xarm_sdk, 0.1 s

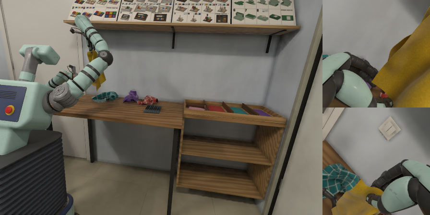R 518 -172 1209, 9 1 -100, 99 9 9, 0, tips 13 37 102, 17 49 105, 4 46 104. L 533 -174 1022, -3 -99 -14, -100 3 0, 29, tips 13 -18 104, 18 -60 105, 3 -60 105. Base. Camera -587 -853 1158, 95 13 -27, 15 -99 6
right.set_servo_cartesian([517.6, -172.0, 1208.6, 175.0, 0.1, 95.2])
right.set_gripper_position(0)
right.move_thumb(13.4, 37.5, 102.1)
right.move_index(16.9, 49.5, 104.7)
right.move_middle(3.5, 46.4, 104.3)
left.set_servo_cartesian([533.4, -174.3, 1022.0, 178.2, -82.0, -90.1])
left.set_gripper_position(311)
left.move_thumb(12.6, -18.3, 104.0)
left.move_index(17.9, -60.3, 105.0)
left.move_middle(3.3, -60.5, 105.0)
base.move(0.0, 0.0, 0.0)

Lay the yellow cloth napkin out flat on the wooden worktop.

right.set_servo_cartesian([517.6, -171.8, 1208.7, 174.9, 0.1, 95.2])
right.move_thumb(14.6, 45.9, 98.8)
right.move_index(17.0, 41.8, 102.0)
right.move_middle(3.7, 42.7, 102.4)
left.set_servo_cartesian([531.8, -177.3, 1029.4, 178.1, -82.1, -90.0])
left.set_gripper_position(313)
left.move_thumb(12.8, -18.0, 104.1)
left.move_index(17.9, -61.3, 105.2)
left.move_middle(3.3, -59.8, 105.3)
